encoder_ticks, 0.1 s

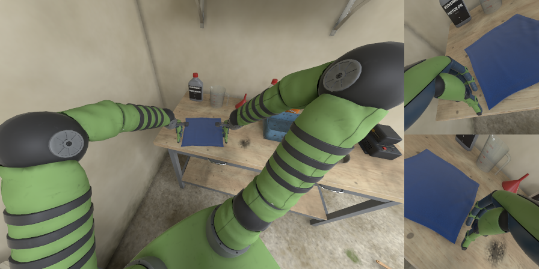R joints 80 -5 57 140 -85 16 83, 425 -421 60, -8 4 -100, 86 -51 -9, 32, tips 15 17 147, 23 64 144, 6 64 144. L joints -44 47 -6 96 -41 23 41, 567 -180 60, -7 4 -100, -86 51 9, 32, tips 15 -17 147, 23 -64 143, 6 -64 143. Torso joints 458. Camera 41 -41 670, 58 -33 -74, -49 -87 0
2962,1990,2701,3644,1076,2227,2996,32,15,17,147,23,64,144,6,64,144,1544,2579,1984,3137,1584,2314,2517,32,15,-17,147,23,-64,143,6,-64,143,458

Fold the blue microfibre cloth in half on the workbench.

2962,1987,2699,3644,1083,2224,2989,32,14,17,146,23,64,144,6,64,144,1544,2578,1984,3137,1584,2314,2517,32,15,-17,146,23,-65,144,6,-64,143,458
